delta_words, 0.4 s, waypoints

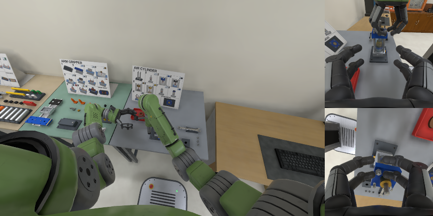R -62 678 338, 0 100 0, -12 0 99, 14, tips 18 -15 130, 18 15 131, -18 16 130, -18 -16 131. L -192 670 387, 96 26 -14, -14 0 -99, 72, tips 18 44 147, 18 -44 147, -18 -43 147, -18 44 146. Base. Camera 829, 0 81 59, 100 0 0

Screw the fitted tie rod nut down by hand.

R right 2 down 1 near 6 ccw 19 open 1t500499500i500501500m500500500 L right 0 tipaway 0 open 1t500500500i500500500m500500500r500500501 B500500500
